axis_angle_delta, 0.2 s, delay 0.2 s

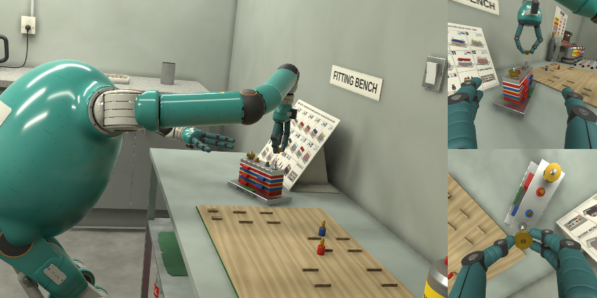R 637 -207 179, 0 0 -100, 83 55 0, 21, tips 0 -20 145, 12 19 146, -12 19 146. L 556 10 129, 42 -90 -9, -91 -42 0, 126, tips 0 75 145, 12 -74 147, -12 -74 147. Base. Camera -487 -1551 583, 55 80 -24, 84 -54 11

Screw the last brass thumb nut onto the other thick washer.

right position: -0.1 0.0 -1.9; gripper: 0.6; thumb: 0.0 0.8 -0.3; index: 0.0 -0.7 -0.2; middle: 0.0 -0.7 -0.2
left position: 0.0 0.0 0.0
base: 0.0 0.0 0.0
